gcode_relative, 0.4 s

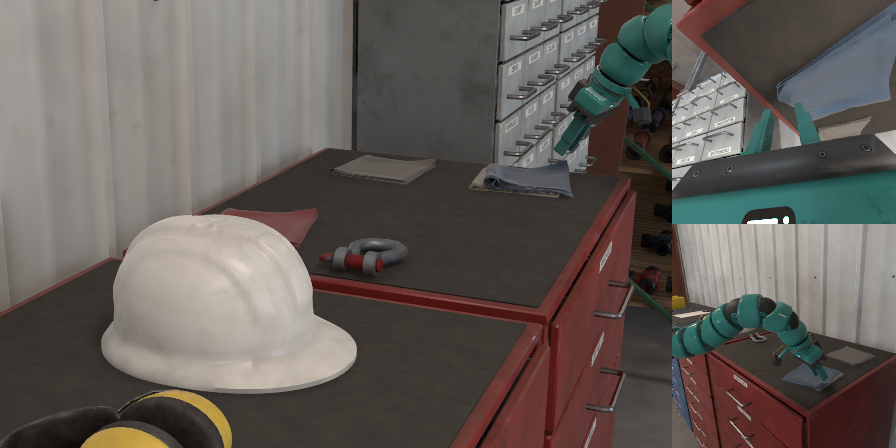R 10 -936 58, 27 -44 -86, 84 54 -1, 30. Camera 1074 579 458, -36 -89 -29, -93 38 1

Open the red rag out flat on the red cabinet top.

G91 G1 X23.8 Y-1.0 Z10.5 A0.2 B-0.5 C0.5 S35.0
